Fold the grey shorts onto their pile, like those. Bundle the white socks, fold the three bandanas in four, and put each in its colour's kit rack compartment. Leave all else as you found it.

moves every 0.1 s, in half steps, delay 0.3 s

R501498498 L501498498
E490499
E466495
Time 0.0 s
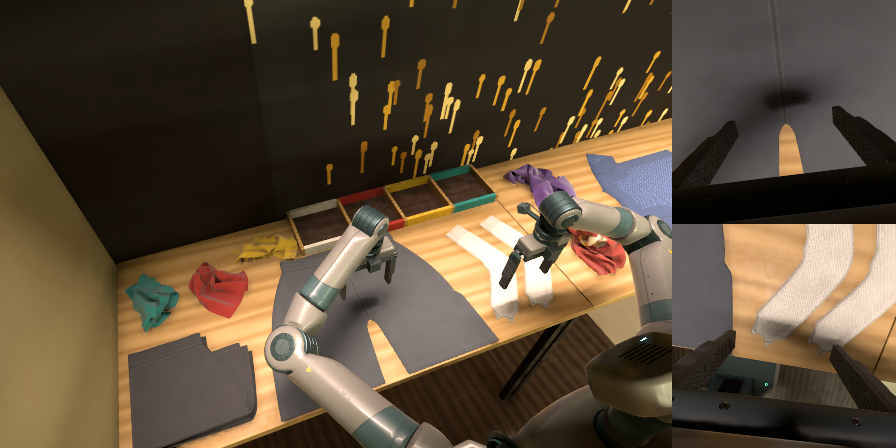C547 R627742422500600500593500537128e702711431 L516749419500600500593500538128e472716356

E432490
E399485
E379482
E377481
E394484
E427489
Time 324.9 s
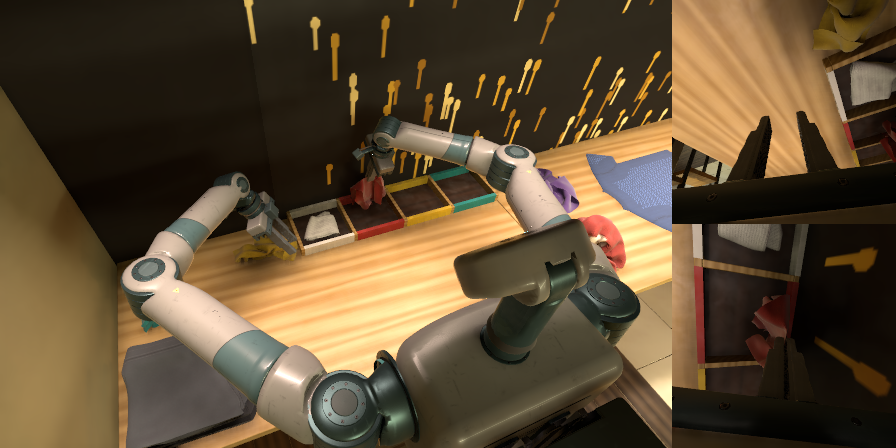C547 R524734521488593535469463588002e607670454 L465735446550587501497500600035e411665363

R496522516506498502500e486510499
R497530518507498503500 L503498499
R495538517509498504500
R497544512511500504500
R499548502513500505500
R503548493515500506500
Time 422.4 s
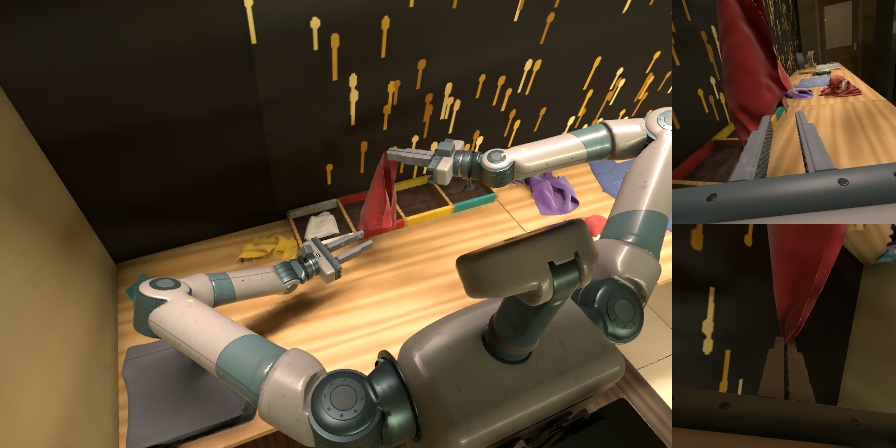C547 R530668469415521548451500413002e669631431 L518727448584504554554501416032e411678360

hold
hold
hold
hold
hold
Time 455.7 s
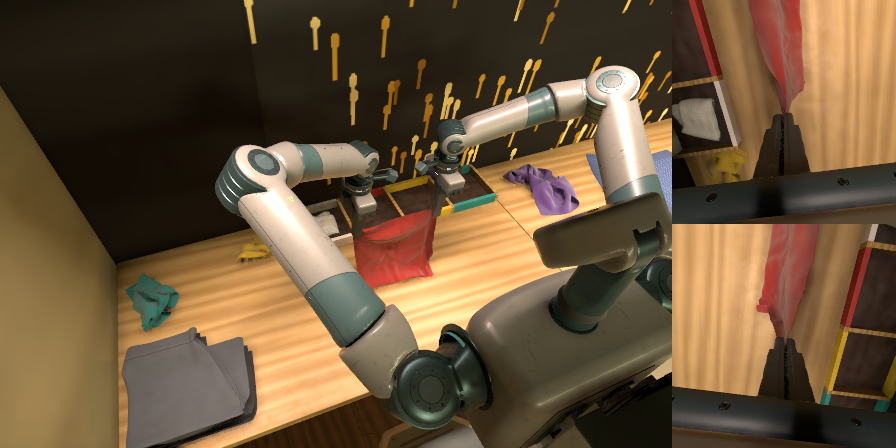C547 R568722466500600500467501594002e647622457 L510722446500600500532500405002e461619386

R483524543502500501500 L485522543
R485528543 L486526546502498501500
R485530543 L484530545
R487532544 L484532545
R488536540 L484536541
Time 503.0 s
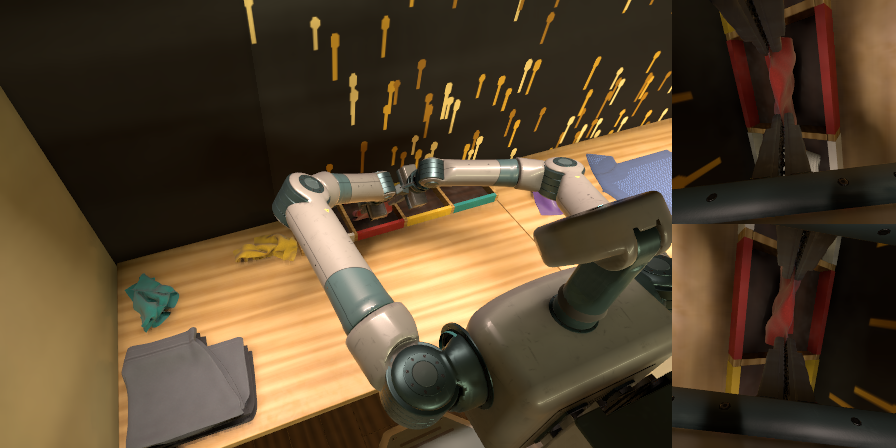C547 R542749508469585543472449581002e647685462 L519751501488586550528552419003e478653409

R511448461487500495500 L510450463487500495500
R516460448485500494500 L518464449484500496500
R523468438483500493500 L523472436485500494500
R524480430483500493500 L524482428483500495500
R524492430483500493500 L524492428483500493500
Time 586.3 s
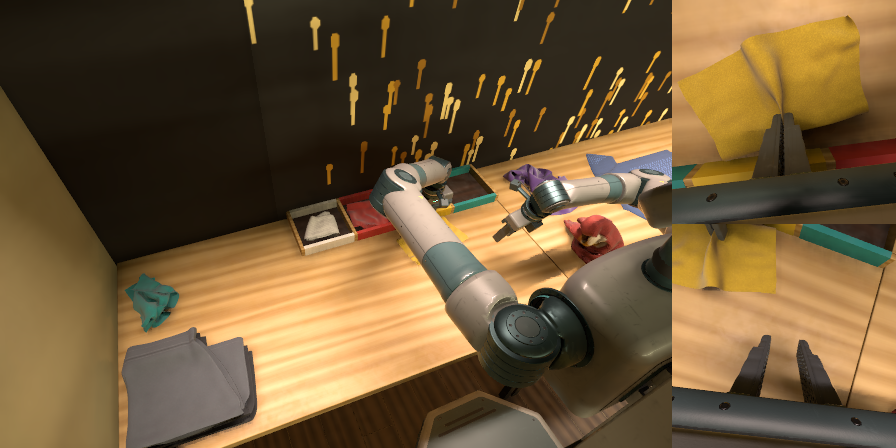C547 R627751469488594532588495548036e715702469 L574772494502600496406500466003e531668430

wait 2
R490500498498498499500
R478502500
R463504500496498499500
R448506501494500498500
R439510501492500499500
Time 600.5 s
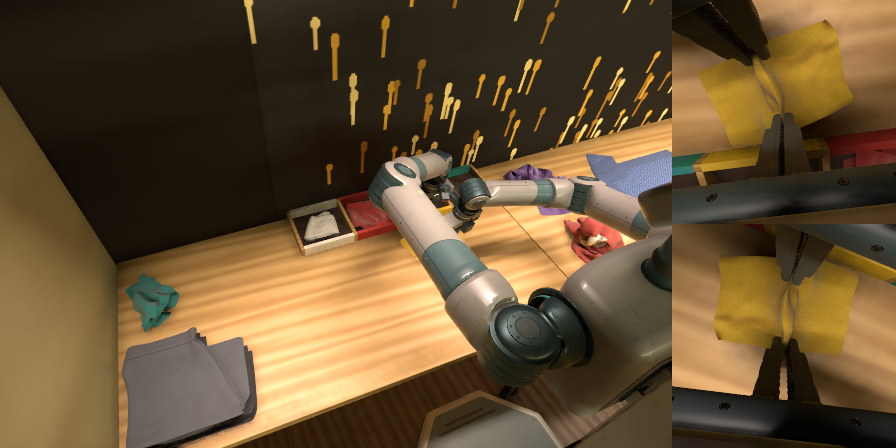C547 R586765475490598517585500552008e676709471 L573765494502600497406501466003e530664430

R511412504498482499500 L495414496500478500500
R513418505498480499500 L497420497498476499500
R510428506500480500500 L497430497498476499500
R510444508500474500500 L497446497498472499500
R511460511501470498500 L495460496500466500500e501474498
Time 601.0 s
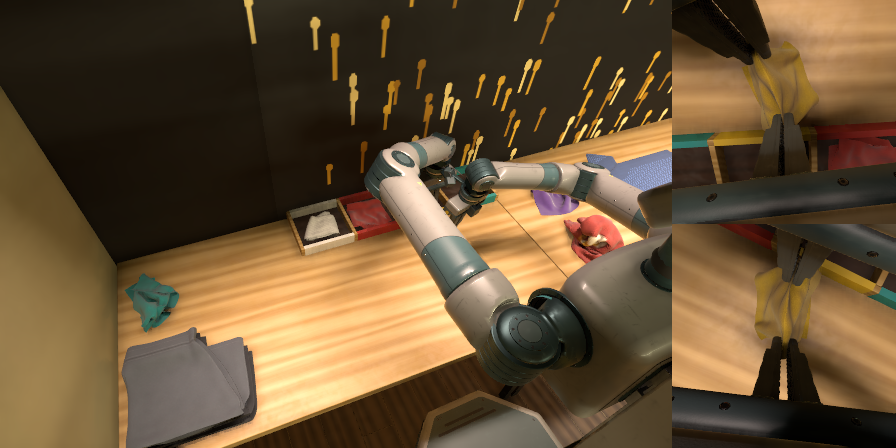C547 R587749476489598515581500559008e676700475 L573750494502600497410501457003e528654429

R512470513499466497500 L496470494500462500500
R514474514500466500500 L494474493500460500500
R514478514500466500500 L495478491500458500500
R513480516500466500500 L495480491500458500500
R513482516500464500500 L495482491500458500500
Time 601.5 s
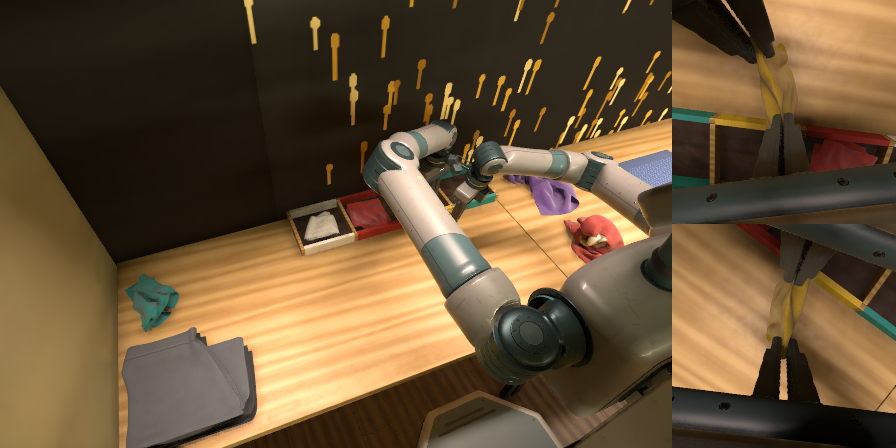C547 R589739478487598512566500575008e680692478 L572740494503600497422501437003e526646427

R512484518500464500500 L497486490500458500500e499488497
R512486518500464500500 L497488490500458500500e501486498
R511488520500466500500 L497488490500460500500
R511490520498466499500 L497490490498460499500
R510490519500464500500 L499492491498460499500
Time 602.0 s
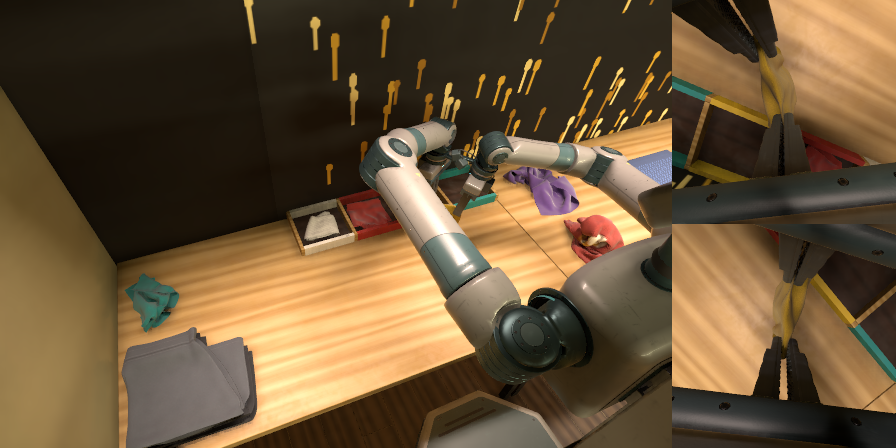C547 R591736482484598509546500589008e684689479 L571737492504600498443501418003e525642425

R510492519501464498500 L501492492500458500500
R508492518501464498500 L501492492500458500500
R509494516501466498500 L502492490500458500500e503488499
R507494516500466500500 L502494490500458500500e504488500
R507494516500464500500 L502494490500458500500e505484498
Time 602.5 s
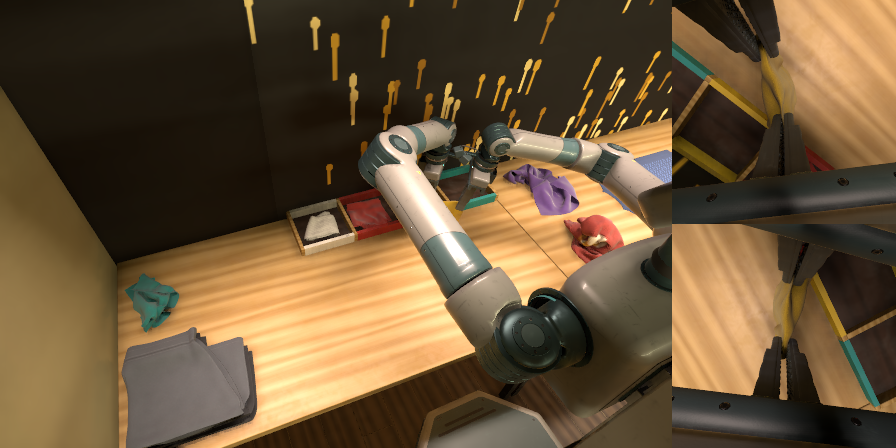C547 R593734486483598505526500597008e687687479 L571736491504600499466500406003e524640425

R507494516500464500500 L504496489500460500500
R506494517501464498500 L504494489500460500500
R504496517501464498500 L506496490500460500500
R503496519501464498500 L506496490500458500500
R501496518500466500500 L506498490500458500500
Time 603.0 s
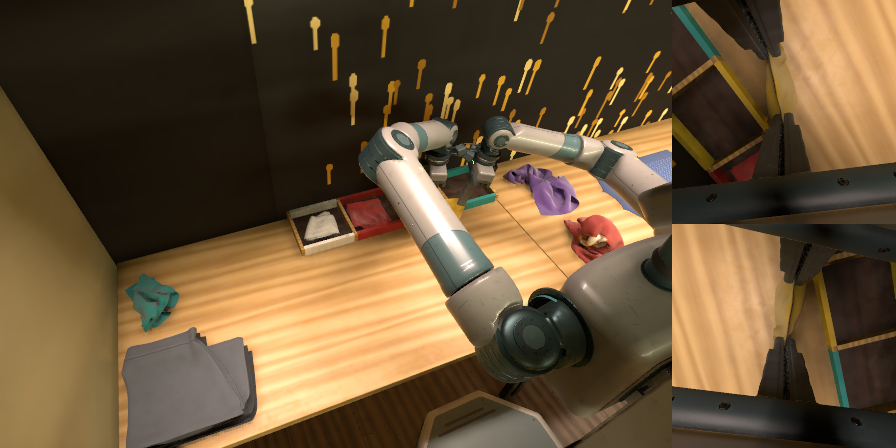C547 R595734489483599500502500600002e688685479 L572735490504600500493500400003e524636424

R501496518500468500500 L506498490501460498500
R500496515500470500500 L504498489501464498500e506490500
R501498513500474500500 L504498491501472498500
R501498509502480501500 L503496493500478500500
R502498505502488501500
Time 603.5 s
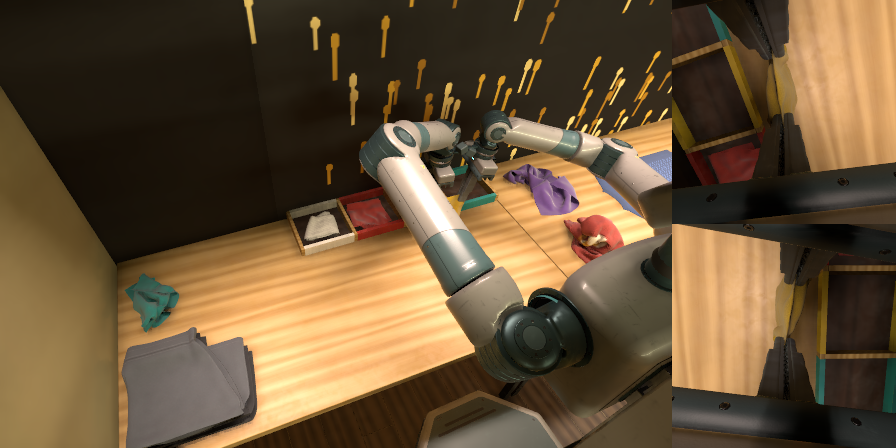C547 R595733493484599496479500598002e688684480 L573735489505600501521500402003e524634423

hold
hold
hold
hold
hold
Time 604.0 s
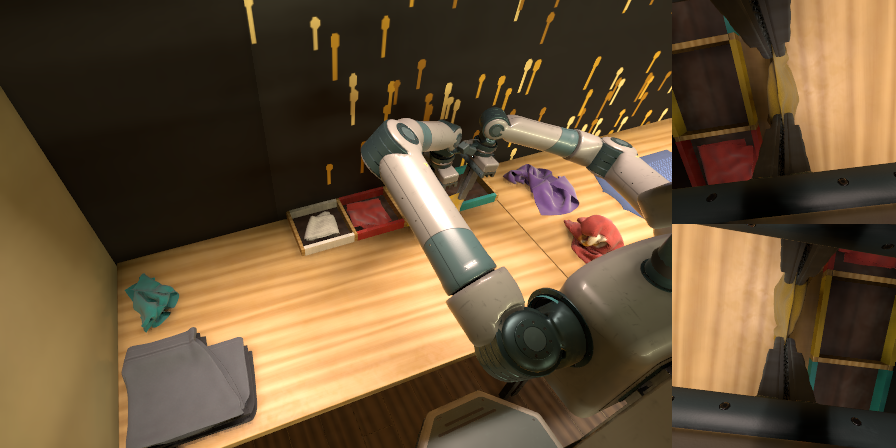C547 R596733495484599495468500595002e687683480 L574735488505600502532500405003e525632423

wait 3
R500498496499502502500 L499494497499502504500
R499496493500506506500 L498490499500506506500
R500494489499512513500 L500484500499510513500
R502492486500516517500 L499478502500514517500
R502490484497520523500 L499472504497520523500
R503488482497522525500e556520488 L498468506498522527500
R501490481496524526500 L500468506498524527500
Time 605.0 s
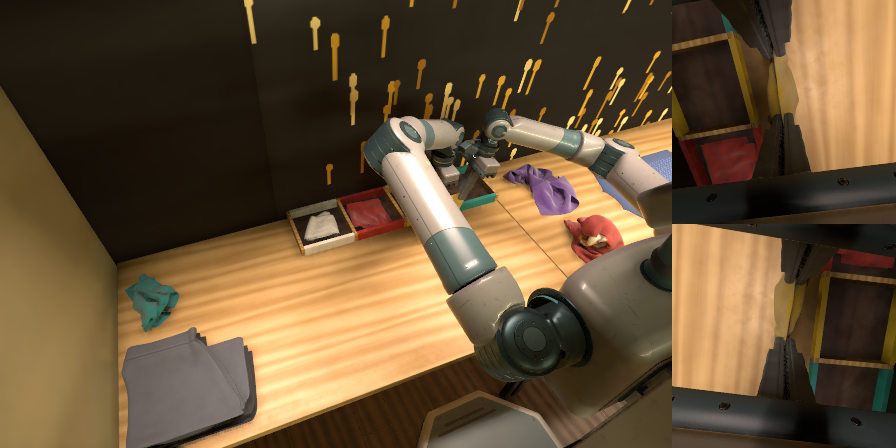C547 R595733494481598495471499596002e689684480 L573734488501600501529501404003e527631423

R500490483498524527500 L500468506497524529500
R499492482497524529500 L500466504498524527500
R499490482497524529500 L500468504497524529500
R498490484497524529500 L499468502498526527500
R498490484498524527500 L501470503499526530500
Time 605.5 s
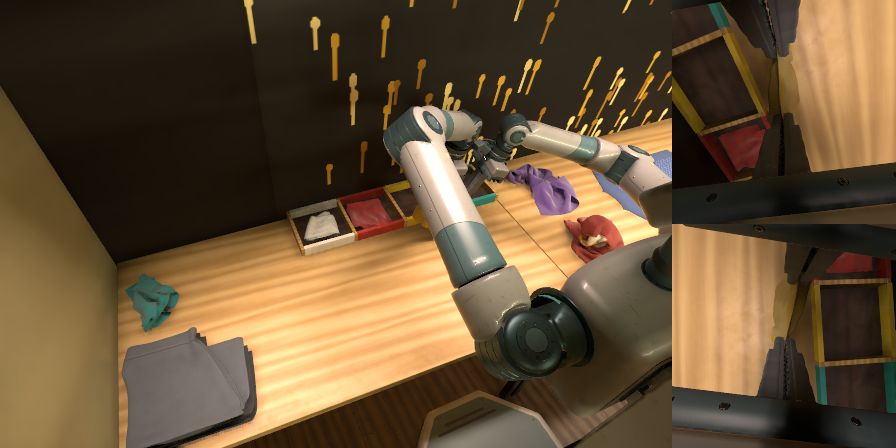C547 R596731492464593498487497599002e700688477 L573728490484599501514503401003e536626426

R494492487498524527500 L501470503500526528500e545500512
R494492489498524527500 L501474503499524530500e543504511
R493492491499524530500 L502474501500524528500
R492492493501522529500 L500474500500522528500e539506511
R492492493505520530500 L503472499503520529500e535506510
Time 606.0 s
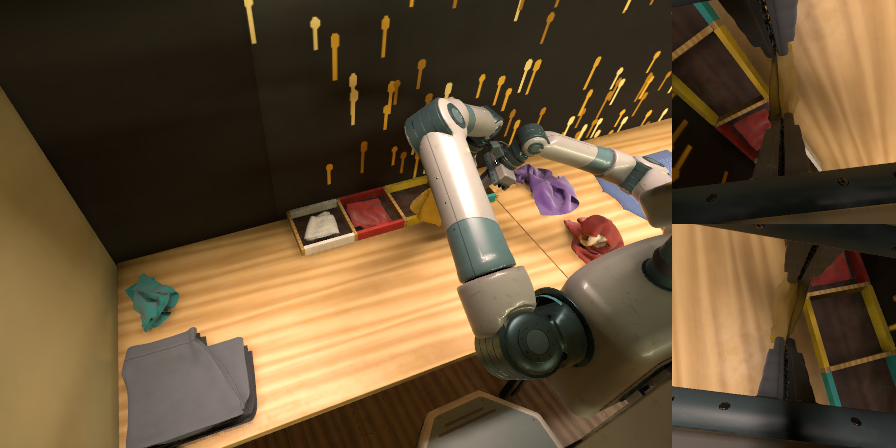C547 R596730489447585504504498600002e711694473 L574722491466594504496503400003e547623427

R490492494507518531500 L503472499507518531500e529512509
R490492494511516532500 L503472499511516532500e529512509
R488494493511516532500 L503474499513516533500e533510509
R490494494513516533500 L503474497513516533500e533510509
R488492493513516533500 L503474497513516533500e530514510
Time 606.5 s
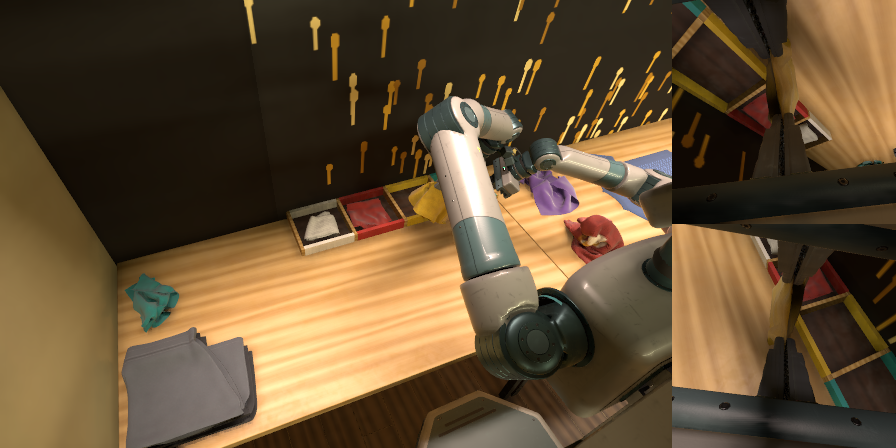C547 R594729488433573514519498598002e719701467 L574717491449585511482502402003e553623429

R488492493513516533500 L505474498513516531500
R488492493513516531500 L507476499513516531500
R487494495513516531500 L507476499513516531500e540510508
R487494495513516531500 L508476497513516533500e535518510
R484494496513516533500 L508478497513514533500e535520510
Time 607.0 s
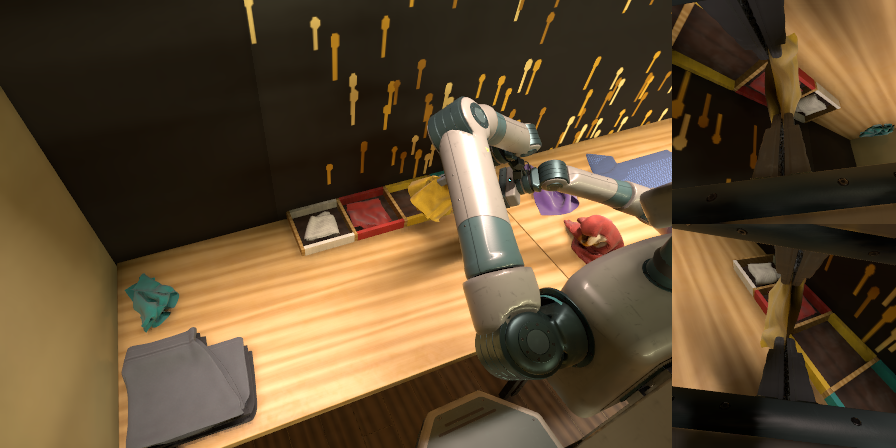C547 R592728488421555527530496595002e726712459 L575713491434571524470505405003e559624430

R484494498513516533500 L508478497511516532500
R484494498513516533500 L508480497513516533500
R484494498513516533500 L508478497513516531500
R482494497513516531500 L509480495513516531500
R481494499513516531500 L509480495511514530500e539516505
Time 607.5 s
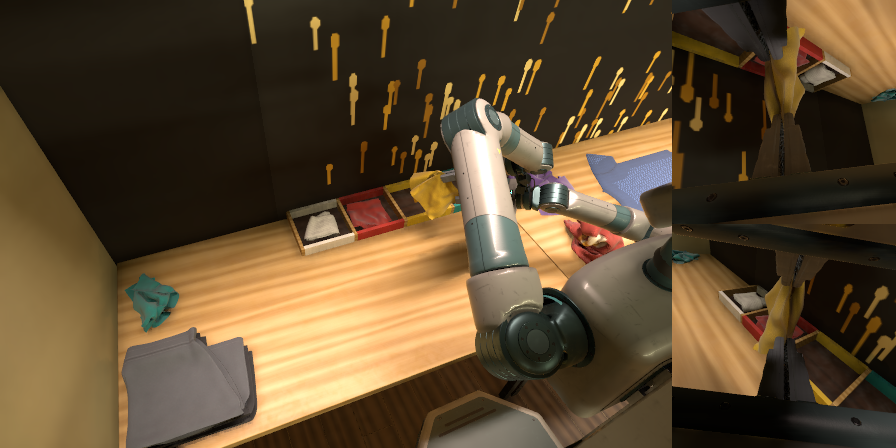C547 R589727487415534540541496591002e727726448 L577709492423553537459505409003e566625431

R480496501513516531500 L507480494511514530500e527526509
R481496503510514528500 L507482494510512528500e520526508
R486496503510512523500 L504486495508512523500
R488496502508510518500 L504488495508508518500
hold
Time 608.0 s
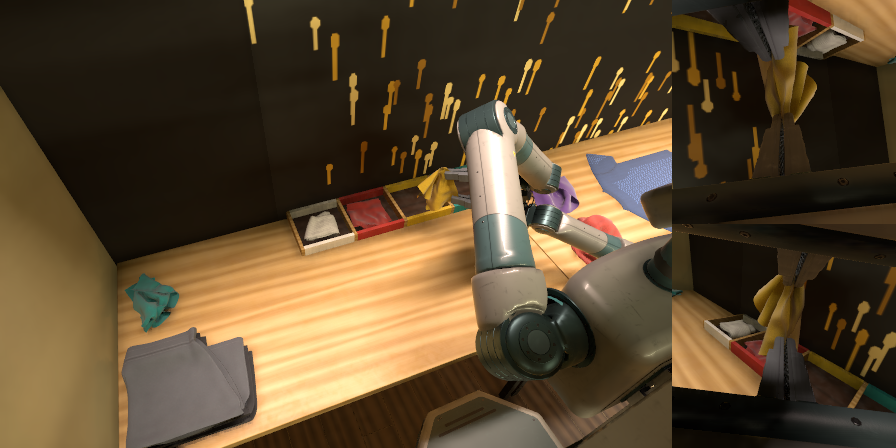C547 R586726488414512550550498586002e721743433 L579705491419532549449502414003e574626432

L503494497
L499496497501502503500
hold
hold
hold
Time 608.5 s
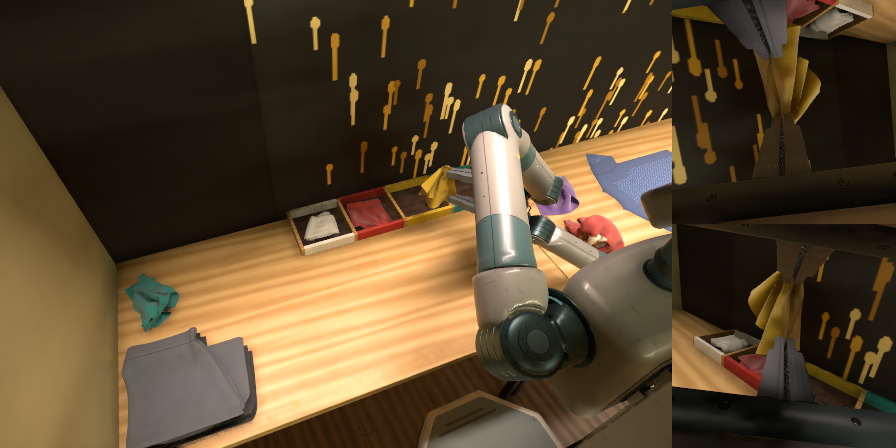C547 R584726488416502555555500584002e715752422 L579703491418522553445501416003e578628432

hold
hold
hold
hold
hold
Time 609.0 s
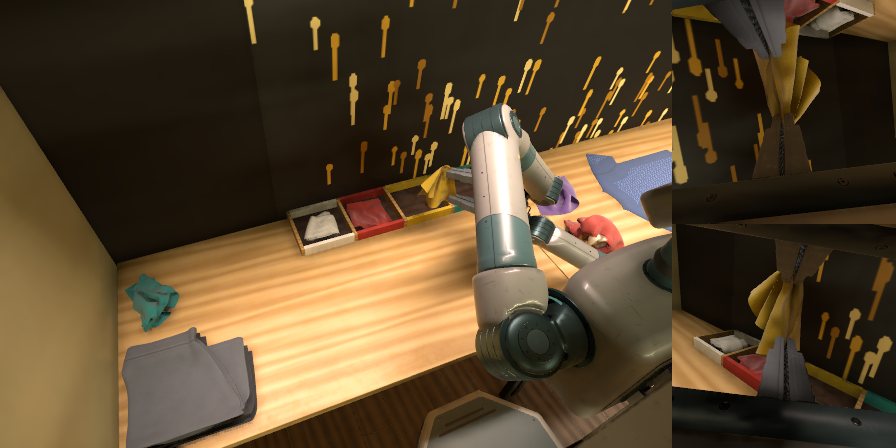C547 R584726488416502555555500584002e715753421 L579703491419522554445500417003e578628432

R499498497500500500513
hold
hold
hold
hold
hold
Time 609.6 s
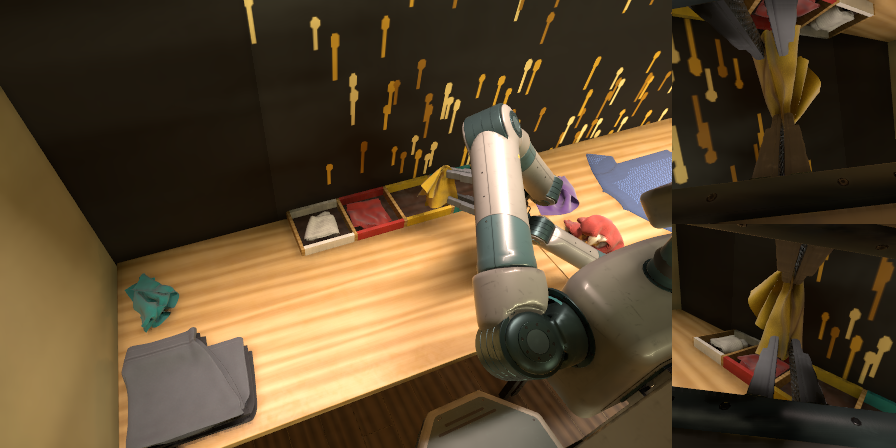C547 R584726488416502555555500584015e715753421 L579703491419522554445500417003e578628432

hold
hold
hold
hold
hold
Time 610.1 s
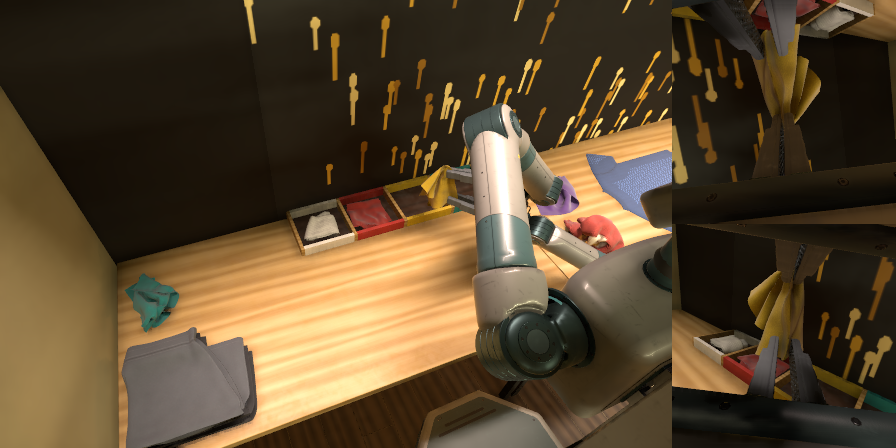C547 R584726488416502555555500584015e715753421 L579703491419522554445500417003e578628432

hold
hold
hold
hold
hold
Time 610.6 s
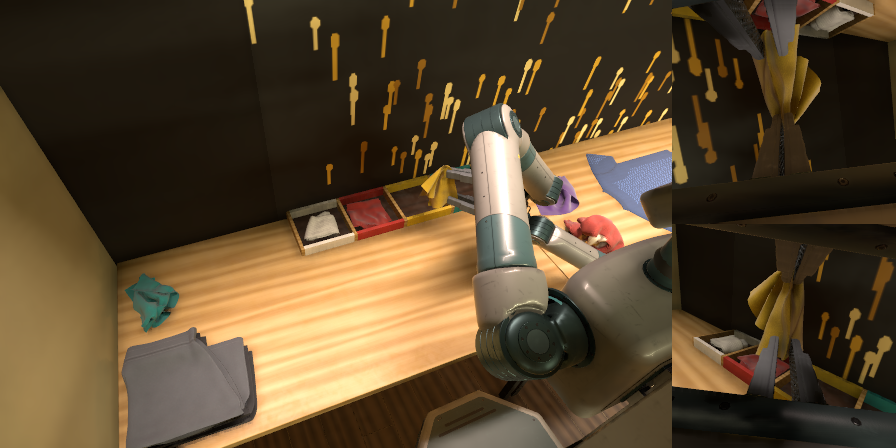C547 R584726488416502555555500584015e715753421 L579703491419522554445500417003e578628432

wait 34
R499498497500500500515
hold
hold
hold
hold
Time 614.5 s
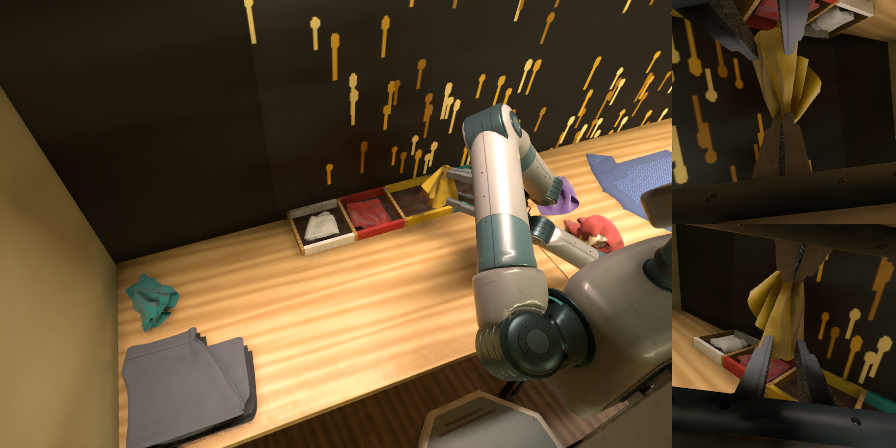C547 R584726488416502555555500584030e715753421 L579703491419522554445500417003e578628432

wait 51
R512498486 L498492495497500497500
R530498473 L498486495495500491500
R554498457 L493478495491500485500
R570496449 L491472494489500480500
R571494451502498501500 L490470494484496474500
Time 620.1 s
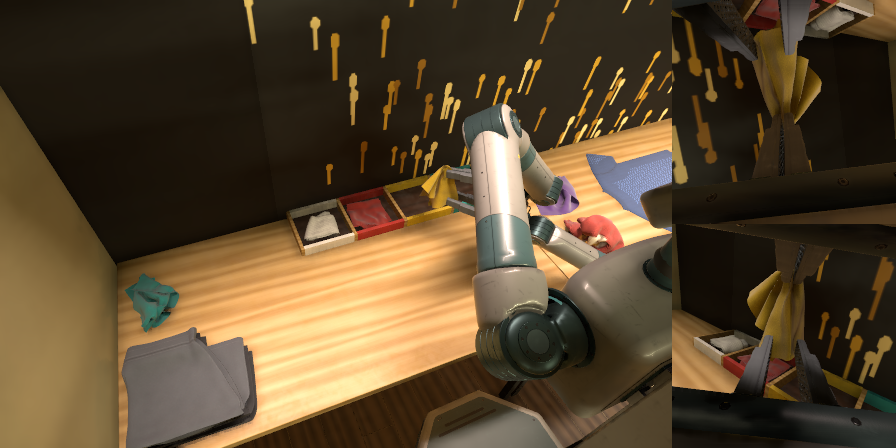C547 R584726488416502555555500584030e715753421 L579703491419522554445500417003e578628432

R562492463502496501500 L490468494485492468500
R548490476500492500500 L490468492484486464500
R540490486500490500504 L489470491483482461500
R534488490501488498500 L489470489484478459500
R532486491501488498500 L489470489484476459500
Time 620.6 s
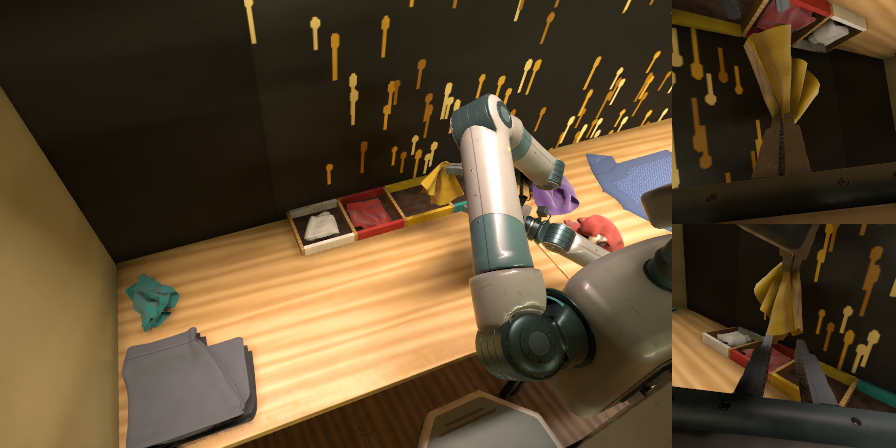C547 R597726480416502554554500584030e728751414 L578698490422537550446501416003e569621430

R527484492501488498500 L492472488484476459500
R525484493500488500500 L492472488484476459500
R519484495500486500500 L490476487484476459500
R519484497500486500504 L491476485485476457500
R516484498501486498500 L493478486485476457500
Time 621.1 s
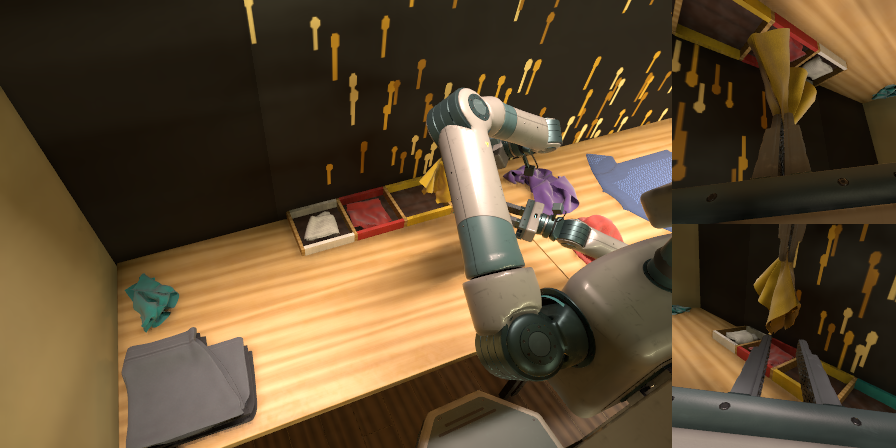C547 R604723478412503548548500588034e740742417 L576693489429562534460504409003e556617427

R513484499501488498500 L492480488487474458500
R510484497500488500500 L494482489488474461500e462510493
R507484499500488500500 L494486489490470466500e470510494
R505484498500488500500 L493488491496466473500
R505486498500490500500 L495488491502460479500
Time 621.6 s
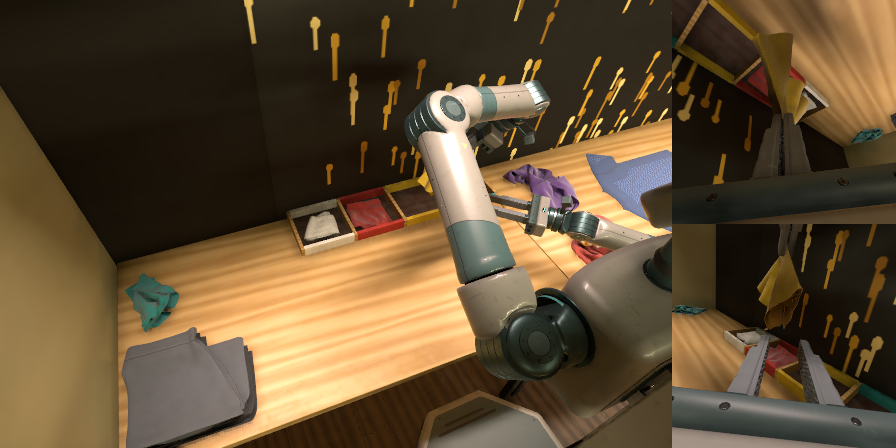C547 R607721478408503540540499592038e749731423 L575689487446583516476503403003e545617425

R504486500500492500500 L495490491507456483500
R504488500500492500500 L495488491510452487500
R503486499500492500500 L496490490509452489500
R501486496501492498505 L496490490509452489500
R501486496500492500500 L496492490509452489500e493500497
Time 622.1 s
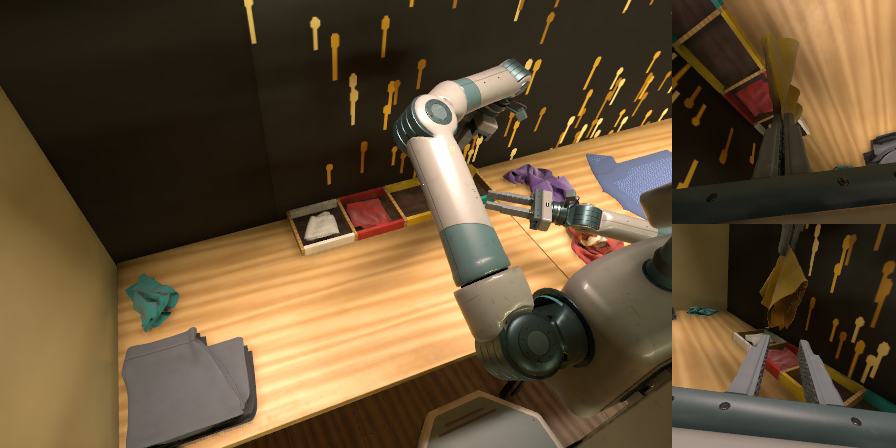C547 R609718478406503533533500594038e753721430 L574686486462592502503504400003e539619423

R501486496500492500500 L497490490509452489500e491500496
R503488497500492500500 L497490492509452489500e488498493
R503486499500492500500 L497490492510452487500e485498494
R503488499501492498500 L497492492508452486500
R502488501500492500500 L497492490508452486500
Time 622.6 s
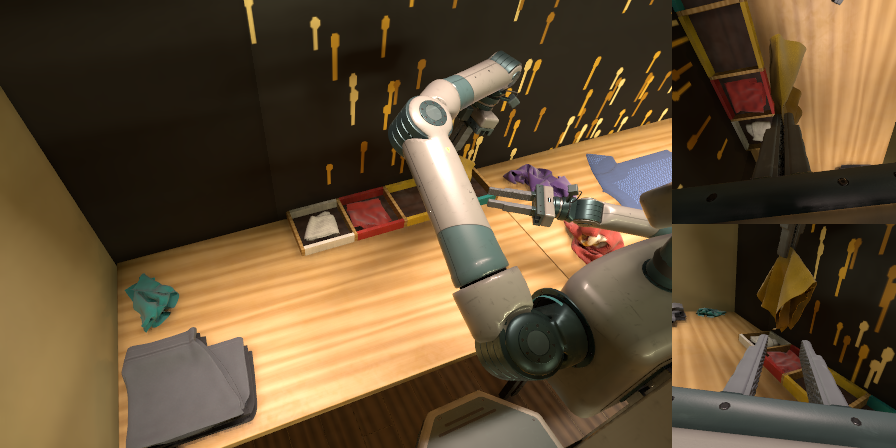C547 R609716478404503529529500596043e755715433 L573685484469595497533508406003e537619423

R501488498500492500500 L497492490507452488500
R501488498500492500500 L497492490509452489500
R501488496500492500500 L497492490509452489500
R501488496501492498504 L497494490509452489500
R501490496501492498500 L497494492509452489500
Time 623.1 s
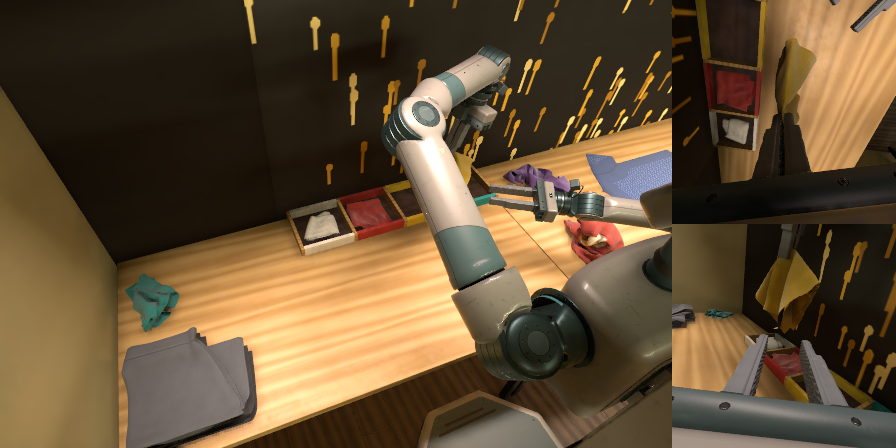C547 R610714479403503523523500597043e757707437 L573684483479598494562508422003e533618421

R501490496500492500500 L497494492510452487500e474496485
R499490497500492500500 L497496492510452487500
R501490498500492500500 L497496492510452487500
R499490497 L497496490508452486500
R500492496500494500500 L497496492507452488500
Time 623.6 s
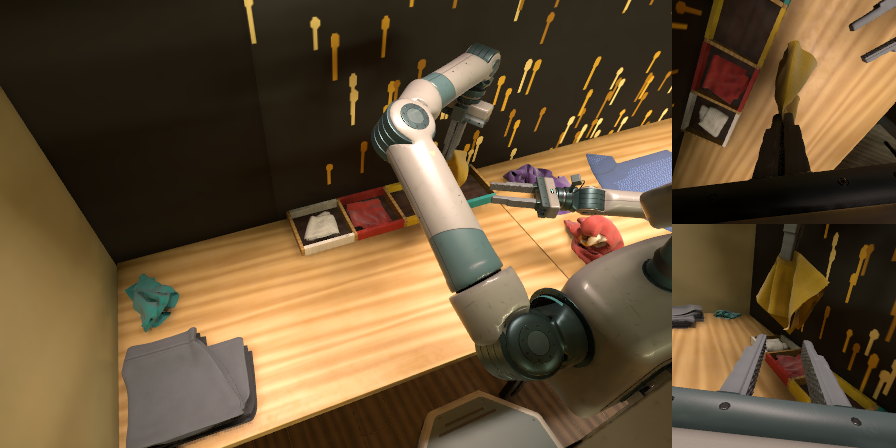C547 R610712479402503518518500598047e757700441 L573683482488599494584507447003e528618418

R498492495500494500500 L497496492506450490500
R499492497500492500500 L499498493506450491500e484492487
R499492497 L499498493504450495500
R499492497501494498505 L499498493503450497500
L499498493503450499500
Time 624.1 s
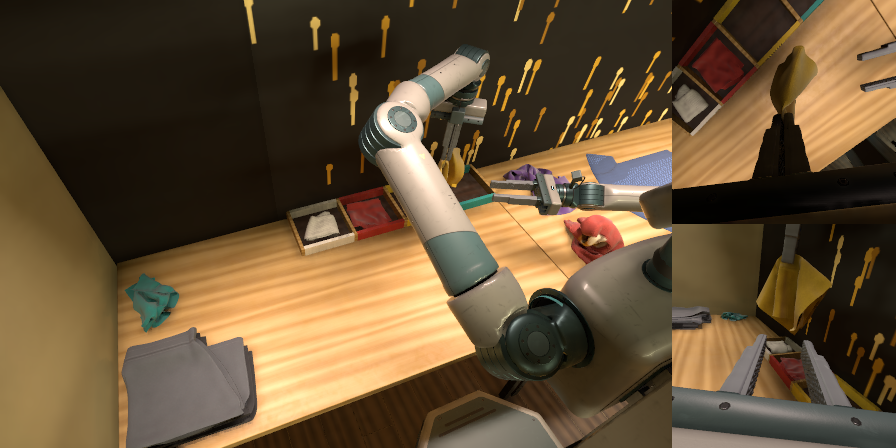C547 R611711479401503514514500599047e757694444 L572682482498600498597501477003e522617415

R497494497500496500500 L499498493500450500500
R497494497500496500500 L499498493500450500500
R496492499500496500500 L499498493500450500500
R496492499500496500500 L499498493500450500500e508486497
R496494499500496500500 L499498493500450500500
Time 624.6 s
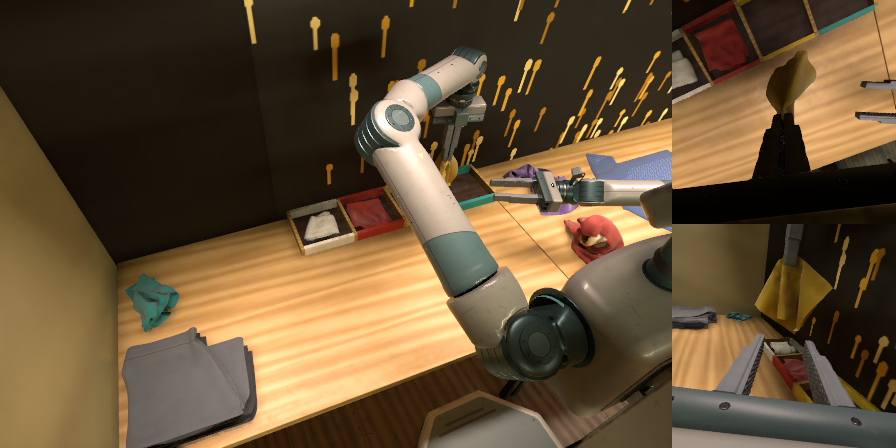C547 R610710479401503510510500600052e757690447 L572682481500600500599500515003e520614412

R496494499500496500500 L499496493500450500500
R496492499500496500500 L499496493500450500500
R494492498500496500500 L498496495500450500500
R494492498500496500500 L498498495500450500500
R493494497500496500500 L499498493500450500500e510488497
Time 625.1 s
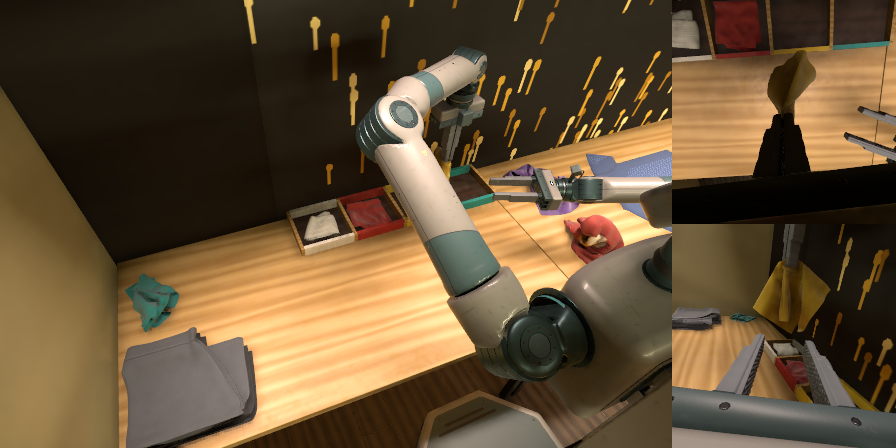C547 R610709479400503507507500600052e756688448 L572682480500600500590500544003e521611411

R494494498500496500500 L499498493500450500500
R494494498503496499500 L499498493500450500500
R494496498503496499500 L499498493500450500500
R493496497500496500500 L499498493500450500500
R493496497500496500500 L498498495500450500500e510486496
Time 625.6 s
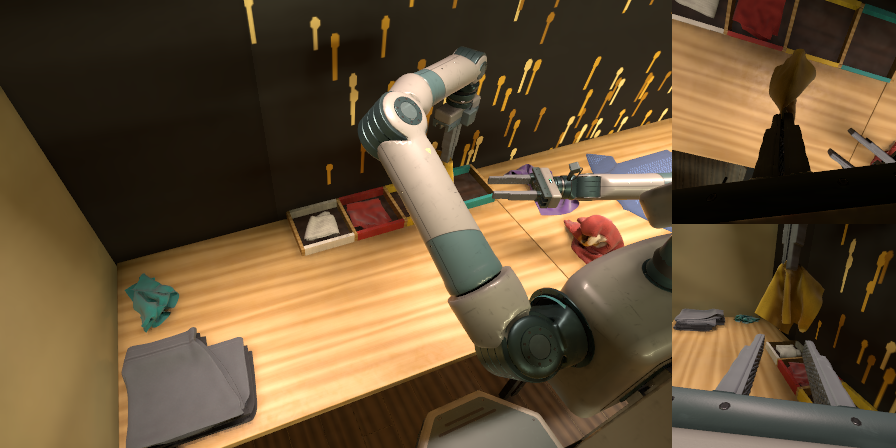C547 R609708479400503505505500600052e755686450 L572682479500600499570500572003e522609410

R493496497500496500500 L498500495500450500500
R493496497500496500500 L498500495500450500500
R492496499500496500500 L500498494502450501500
R490496498500496500500 L499498493500450500500
R490496498500496500500 L500498494500452500500
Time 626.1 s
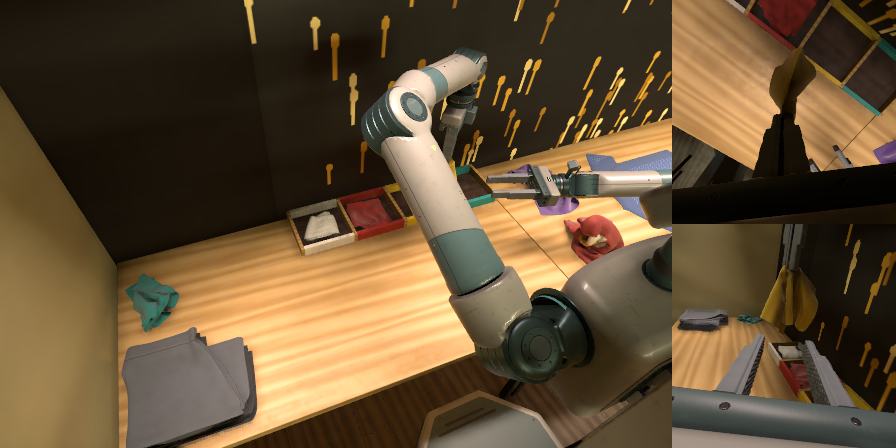C547 R608707479400503502502500600052e754684451 L572682479500600499542501591003e524606409

R493496497500496500508 L500498494500456500500
R494496498 L500498496500464500500e513488499
L500496496500472500500
R497498497
hold
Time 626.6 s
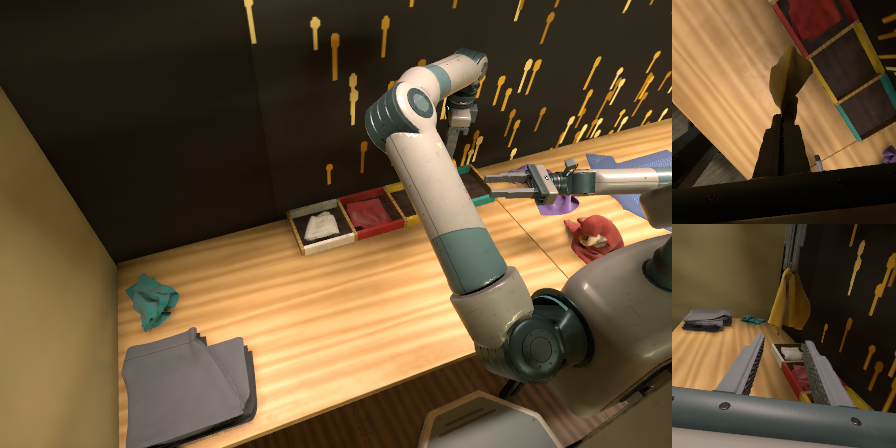C547 R606707479400503499499500600060e752683454 L572683478500600499507501600003e525603407

hold
hold
hold
hold
hold
hold
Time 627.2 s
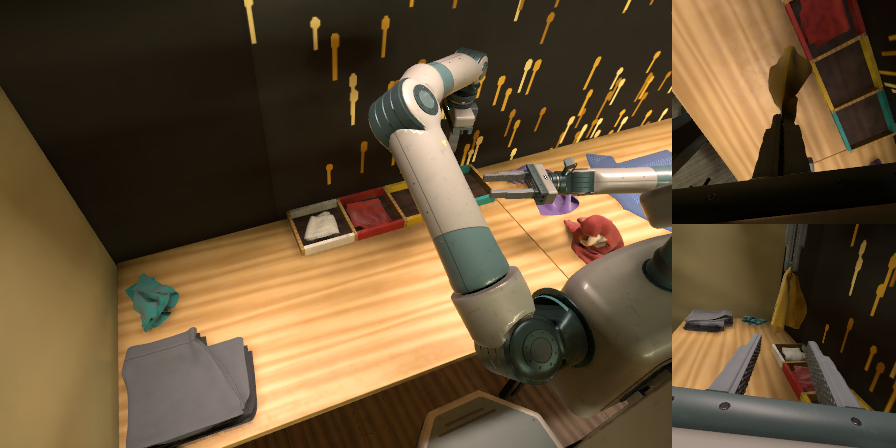C547 R606707480400503499499500600060e752683454 L572682478500600499498501600003e526601407

R504498500501498496500 L499500497502506501500
R512496503500498494500 L498502499502512501500
R522496509502496490500 L500506500500522500500
R530496512502496486500 L499510502500532500500
R536494517503494482500 L499512504500540500500
R540494518502494479495 L499514504500546500500
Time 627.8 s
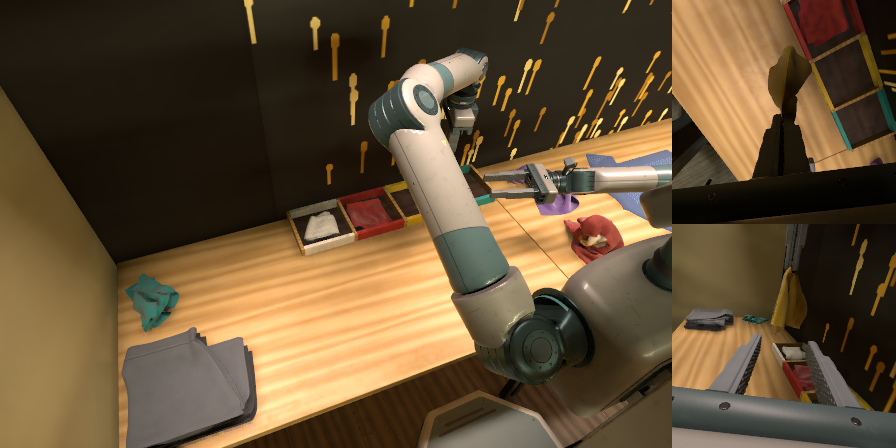C547 R607707480400504498498500600060e752681454 L572682478500600500500500600003e526601407

R540494518503494477500 L499516504502548501500
R541496516501494477500 L499516502501550498500
R536496517501494477500 L499516502502550501500e495524513
R534496518501494477500 L499516502500550500500e495524513
R528494516503494477500 L499516502500550500500e497524514
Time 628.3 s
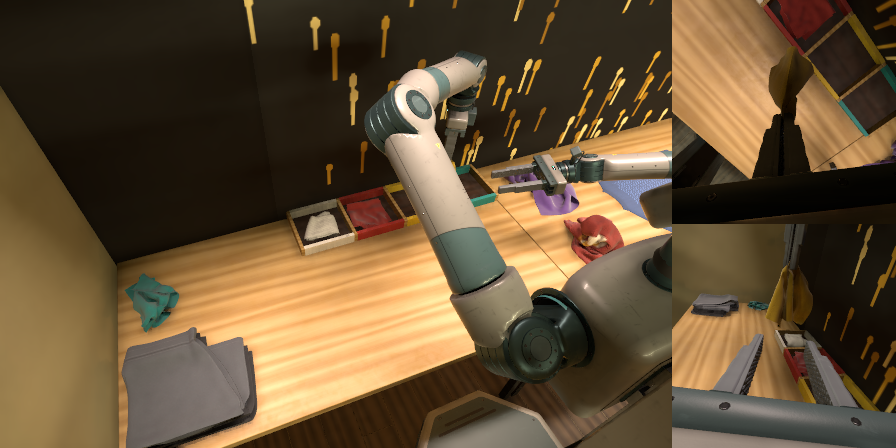C547 R614706483401515495495499600055e754669454 L572685479500600499526501597003e525606409

R524492514503494477496 L499518504500552500500e497526514
R521492513503494477500 L499518504500552500500
R517492511503494475500 L499518502502552501500
R511492509503494475500 L499518502502550501500
R505492509503494475500 L500518500502550501500
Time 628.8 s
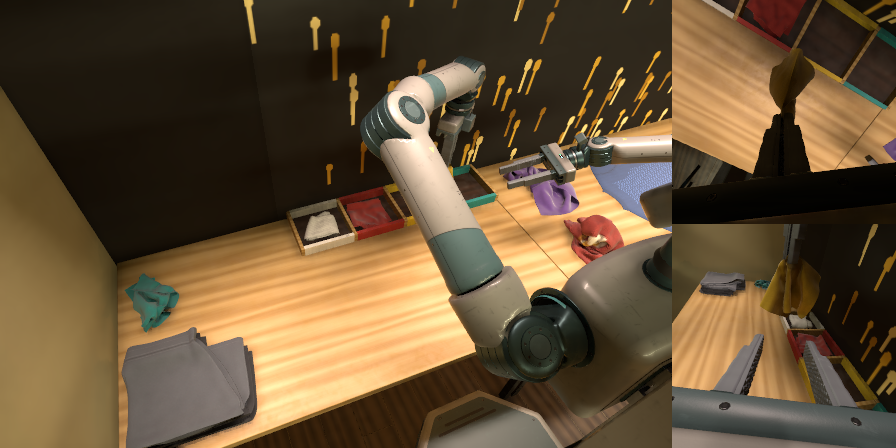C547 R621706487405530491491499600051e755656454 L572689481500600500557500582003e523610411

R500494506503494477500e469452518 L498518499500550500500
R497494507503494477500 L499518502500550500500
R493492506505494478500e467458517 L497516501500550500500
R493490508505494478500e462460519 L499518502500552500500
R490490509505494476500e459462520 L500518500500552500500
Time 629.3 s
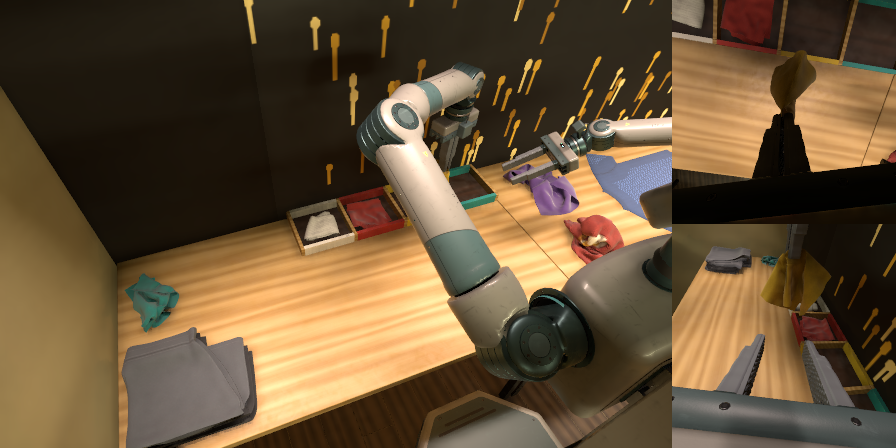C547 R623704489411545488486499599051e751645455 L572693482500600500582500558003e521615413

R489492511505494476500e457462521 L500518500500552500500
R487492510505494478500e454464523 L498520499500550500500
R487492512505494478500e454468523 L498518499500550500500
R487492512505494478500 L500518500500550500500
R487492510505494478500 L500520500500550500500
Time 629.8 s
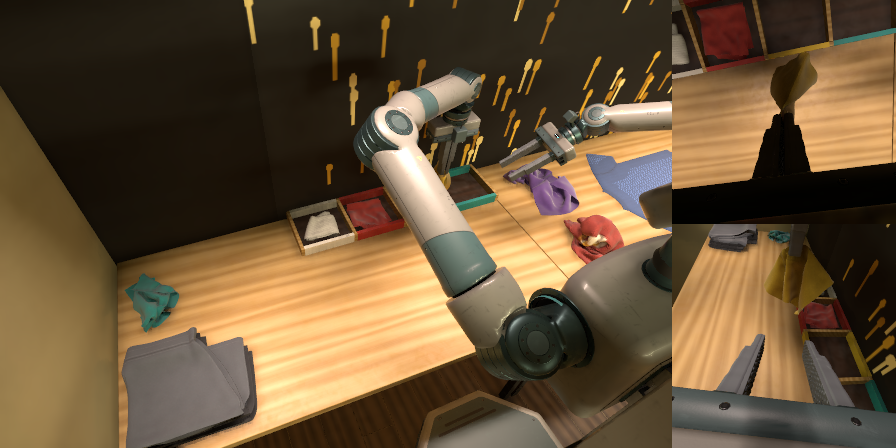C547 R622703491420558486482499598051e745637458 L572696482500600500596500526003e520620415

R489494511505494478500e451470521 L500520500500550500500e499524508
R489494511505492478500e451474521 L500520500502552501500e499522508
R487496510505492478500e451480521 L500520500502552501500e499522508
R488496508506494479495e449478520 L502520501500552500500e499526508
R487498506506494479500e449480518 L500520500501550498500e498528510
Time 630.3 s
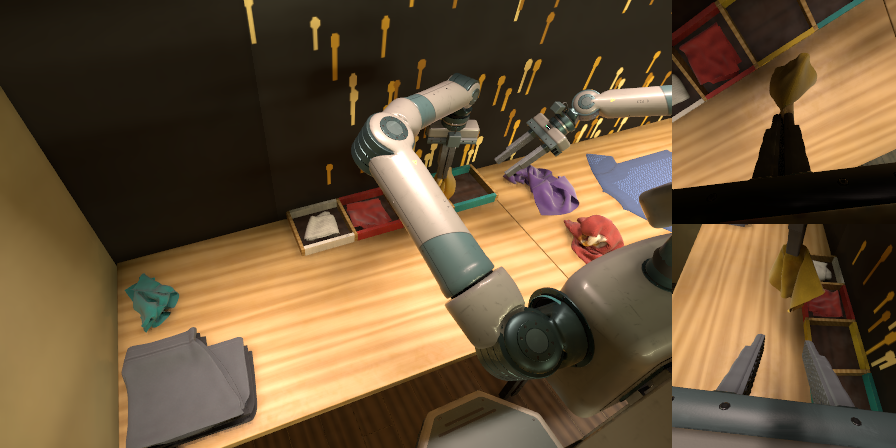C547 R619702495430570484477500597051e735629462 L572701483500600500599500489003e519625417

R485498505506496479500e452482517 L500518500501550498500
R484498502506496481500e452486517 L500520500503550499500
R480500501505496483500e452488517 L500520500503550499500
R477500499507496483500e449490518 L500520500503550497500
R474502496507496483500e448490518 L500520500503550497500
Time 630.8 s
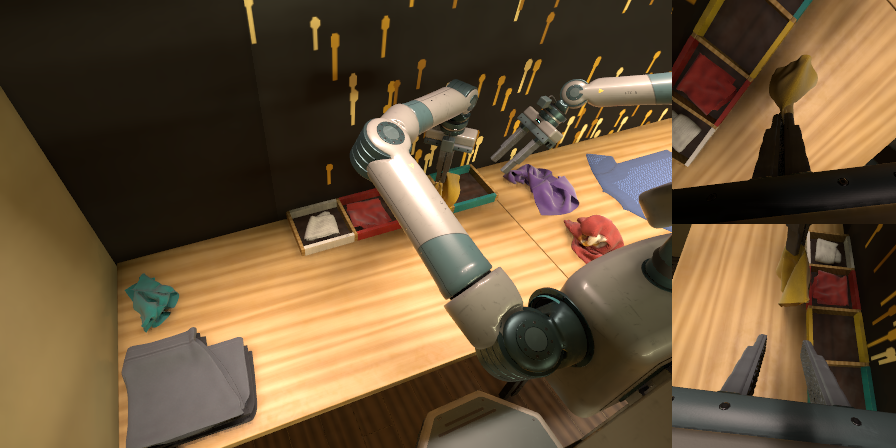C547 R617702497442580484473500596046e726625465 L573705484500600500590500456003e518629418

R469504496507496483500e443490518 L501520498503550497500
R466504493507496483500e439490518 L501520498503552497500
R463504491504496484500 L501518498503552497500
R463504491504496484500 L501518498503550497500
R463506490504496484500 L501518498503548499500
